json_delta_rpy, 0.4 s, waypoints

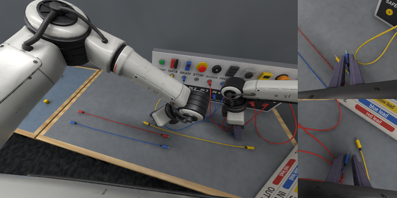R 385 -384 35, -23 -50 -84, -91 41 1, 24. L 417 10 82, 40 37 -84, 68 -74 -1, 12. Base. Head 6 49. Camera 147 8 507, 65 7 -76, 10 -99 0

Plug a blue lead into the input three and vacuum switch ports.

{"right": {"position": {"x": -0.2, "y": -0.1, "z": -18.9}, "rotation": {"roll": 0.1, "pitch": -0.2, "yaw": -0.5}, "grip": 0.15}, "left": {"position": {"x": 0.1, "y": 0.2, "z": 0.2}, "grip": 0.00}}
